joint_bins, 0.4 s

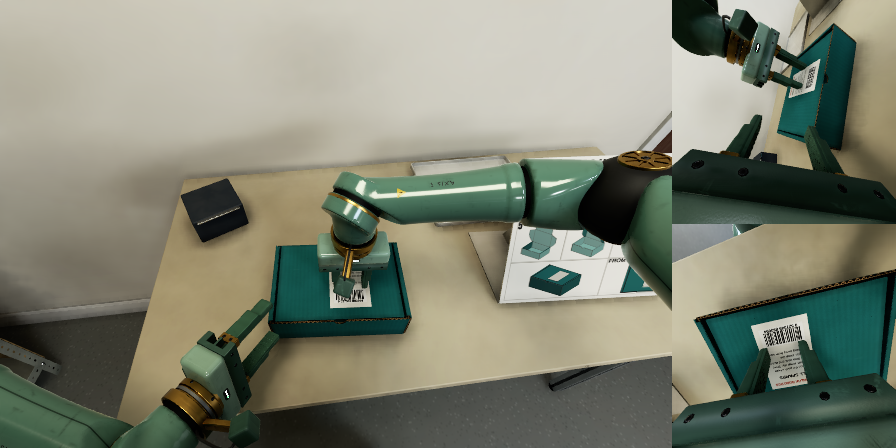R joints 83 16 -102 95 -131 91 53, 423 -26 101, 0 0 -100, -4 100 0, 40. L joints 57 50 -126 139 -29 -91 50, 320 106 152, 84 -46 -27, -32 -4 -95, 60. Torso joints 357. Base. Head 0 50. Camera 136 0 609, 64 0 -77, 0 -100 0

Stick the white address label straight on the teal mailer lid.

126 130 126 141 123 129 139 93 124 161 135 142 113 151 122 139 128 128 128 128 128 128
